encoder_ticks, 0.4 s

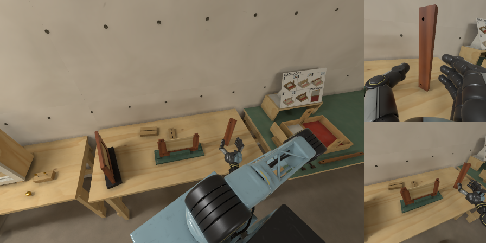R joints 95 96 16 106 -54 -90 64, 382 -549 152, 78 -63 0, -63 -78 0, 77, tips 0 -52 176, 30 49 178, 0 49 178, -30 48 178. Torso joints 849. Camera 4 157 1178, 54 -39 -74, -59 -81 0
3124,3136,2227,3252,1430,1029,2772,77,0,-52,176,30,49,178,0,49,178,-30,48,178,849

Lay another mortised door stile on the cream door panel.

3114,3099,2157,3179,1280,1075,2909,77,0,-51,176,30,49,178,0,48,178,-30,48,178,848
